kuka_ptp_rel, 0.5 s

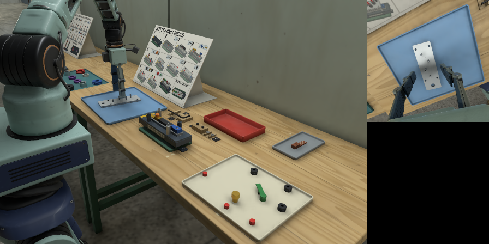R joints -44 53 6 77 -7 51 62, 434 441 58, 0 0 -100, -18 -98 0, 78. Torso joints 430. Base. Camera -107 -693 522, 55 71 -45, 79 -61 1

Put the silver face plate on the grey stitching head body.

PTP_REL {A1 -0.19, A2 2.35, A3 -0.32, A4 0.16, A5 -0.13, A6 -2.53, A7 0.11}
